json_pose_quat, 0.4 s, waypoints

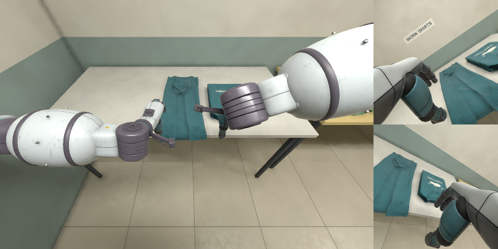R 550 -147 1033, 8 -3 -100, 93 -35 9, 75, tips 22 10 153, 29 105 154, 6 106 154. L 610 114 997, 47 -2 -88, -88 3 -48, 75, tips 21 -10 153, 30 -105 155, 6 -106 155. Base. Head 0 49. Camera 189 0 1447, 66 0 -75, 0 -100 0
{"right": {"position": [0.550, -0.147, 1.033], "rotation": [0.035, 0.821, 0.569, 0.025], "gripper": 0.075, "thumb": [0.022, 0.010, 0.153], "index": [0.029, 0.105, 0.154], "middle": [0.006, 0.106, 0.154]}, "left": {"position": [0.610, 0.114, 0.997], "rotation": [0.171, -0.673, 0.698, -0.176], "gripper": 0.075, "thumb": [0.021, -0.010, 0.153], "index": [0.030, -0.105, 0.155], "middle": [0.006, -0.106, 0.155]}, "base": [0.000, 0.000, 0.000], "head": [0.001, 0.851]}

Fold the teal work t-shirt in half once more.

{"right": {"position": [0.551, -0.147, 1.033], "rotation": [0.035, 0.821, 0.569, 0.024], "index": [0.029, 0.106, 0.154]}, "left": {"position": [0.602, 0.115, 0.983], "rotation": [0.179, -0.671, 0.693, -0.196], "gripper": 0.076, "thumb": [0.021, -0.009, 0.153]}, "head": [-0.001, 0.851]}
